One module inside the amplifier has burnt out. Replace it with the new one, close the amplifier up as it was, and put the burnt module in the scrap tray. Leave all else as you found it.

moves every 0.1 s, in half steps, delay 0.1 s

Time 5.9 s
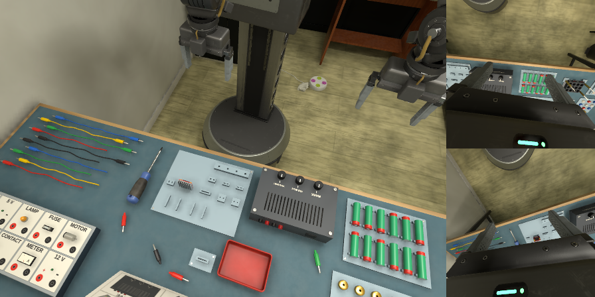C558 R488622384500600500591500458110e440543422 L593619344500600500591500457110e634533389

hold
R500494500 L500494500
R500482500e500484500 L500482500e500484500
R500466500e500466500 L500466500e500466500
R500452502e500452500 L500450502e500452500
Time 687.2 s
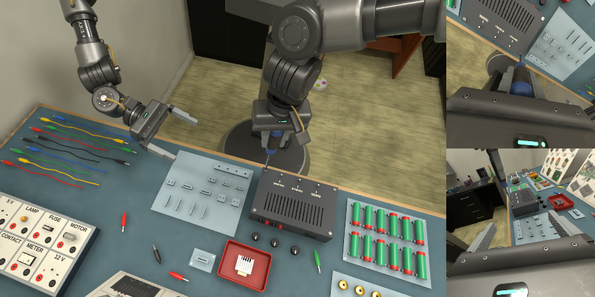C558 R475639340589525462461500408110e404581420 L528629331500600499400500498029e577530308

L500504500502602500500
L502504500502602500500e500492504
L502504500502602500500e497490506
L500506502500598500500
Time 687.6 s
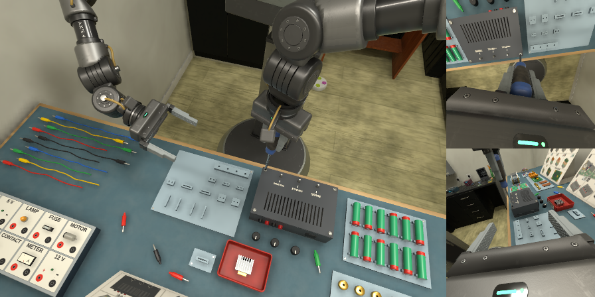C558 R475639340589525462460500408110e404581420 L528629331500600500428500569029e576529309

L500506502500584500500
L500504502502564500500
L502504500502544500500
L500504500502534500500
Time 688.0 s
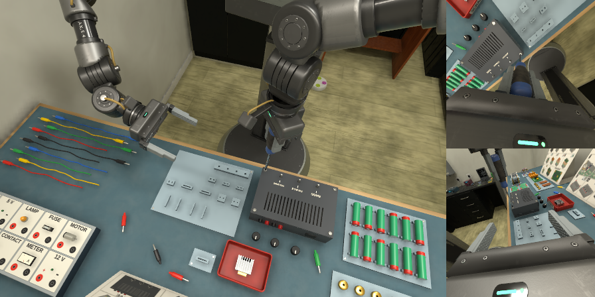C558 R475639340589525462460500408110e404581420 L528629331500600499473501596029e576527310

L500504500502536500500
L500504500502544500500
L500504502502550500500e498496504
L500504502502550500500
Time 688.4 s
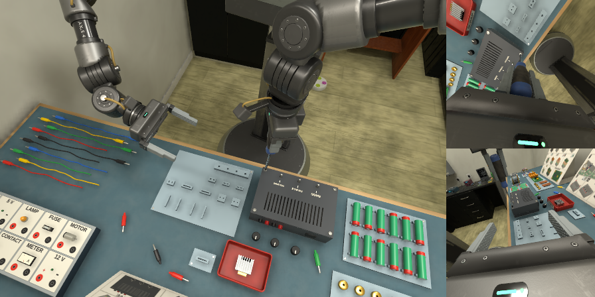C558 R475639340589525462460500408110e404581420 L528629331500600499500501600029e576527310

L500504502502550500500
L500502502502550500500
L500502502502552500500
L500502502502552500500
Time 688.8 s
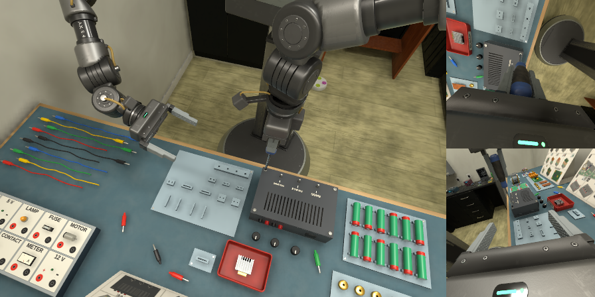C558 R475639340589525462460500408110e404581420 L528629331500600499534501594029e575526311

L500502502502552500500
L500502500502550500500e498496504
L498504502502550500500e498494504
L498504502502548500500
